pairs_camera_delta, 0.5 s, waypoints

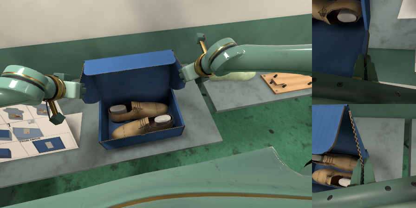R 107 -113 556, -30 1 95, 86 -42 28, 3. L -269 -49 516, 8 -6 100, -99 -10 7, 3. Base. Head -12 57. Camera 671, 0 -54 -84

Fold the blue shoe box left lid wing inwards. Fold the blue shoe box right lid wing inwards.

R: position x=-21 y=+8 z=-4 rotation rx=+0.6 ry=+8.4 rz=+13.2 grip=+1 | L: position x=+22 y=+0 z=+1 rotation rx=+0.6 ry=-8.7 rz=-12.9 grip=+1 | base forward=+0 left=+0 turn_left=+0.0 | head pan=-0.1 tilt=-0.1
